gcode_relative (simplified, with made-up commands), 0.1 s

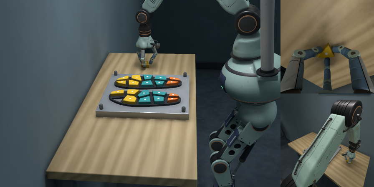R 467 -76 26, 0 0 -100, 93 36 0, 33, tips 0 -25 146, 22 12 147, -21 12 147. Base. Camera 240 1673 784, 13 -87 -47, -99 -13 -4

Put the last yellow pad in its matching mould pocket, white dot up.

G91 G1 X0.0 Y0.0 Z0.0 A0.0 B0.0 C0.0 S23.3
M100 (thumb) 0.0 2.0 0.0
M100 (index) -2.4 -1.3 0.1
M100 (middle) 2.1 -2.2 0.1
